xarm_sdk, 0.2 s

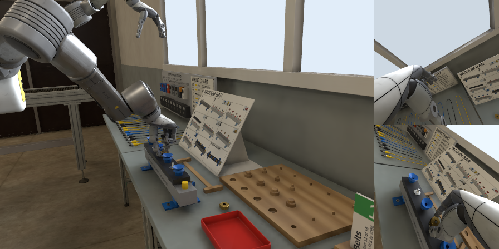R 498 -417 95, -1 0 -100, 93 37 -1, 12, tips 15 30 134, 17 69 136, 7 47 73, -11 44 65. L 674 -30 506, 0 0 -100, -100 0 0, 104, tips 9 10 133, 25 -112 135, 6 -113 135, -11 -113 131. Camera 85 -1242 415, 51 82 -24, 84 -54 -5
right.set_servo_cartesian([497.6, -416.7, 95.3, -179.3, -0.3, 111.4])
right.set_gripper_position(96)
right.move_thumb(15.2, 30.3, 134.2)
right.move_index(17.0, 69.0, 135.5)
right.move_middle(7.3, 47.3, 72.8)
right.move_ring(-10.7, 43.7, 64.6)
left.set_servo_cartesian([673.9, -29.8, 505.7, 179.9, 0.1, -90.0])
left.set_gripper_position(850)
left.move_thumb(8.8, 9.9, 133.1)
left.move_index(24.9, -112.5, 134.8)
left.move_middle(6.5, -112.6, 135.3)
left.move_ring(-11.4, -113.2, 131.3)

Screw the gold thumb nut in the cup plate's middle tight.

right.set_servo_cartesian([497.2, -416.2, 95.2, -179.8, 0.0, 90.0])
right.set_gripper_position(0)
right.move_thumb(15.2, 40.3, 131.2)
right.move_index(18.5, 57.0, 132.2)
right.move_middle(7.3, 47.4, 70.6)
right.move_ring(-10.7, 44.7, 61.6)
left.set_servo_cartesian([673.8, -29.6, 505.7, 179.9, 0.1, -90.0])
